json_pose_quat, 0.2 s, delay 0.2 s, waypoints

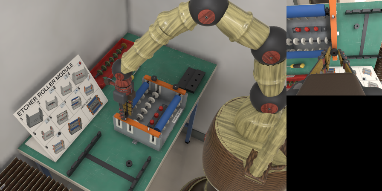R 553 142 150, 0 0 -100, 0 100 0, 27. Base. Camera 95 818 1232, 31 -57 -76, -88 -48 0
{"arm": {"position": [0.553, 0.142, 0.150], "rotation": [0.001, 0.002, 1.000, 0.000], "gripper": 0.027}, "base": [0.000, 0.000, 0.000]}

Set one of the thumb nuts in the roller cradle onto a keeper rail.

{"arm": {"position": [0.553, 0.142, 0.147], "gripper": 0.018}}
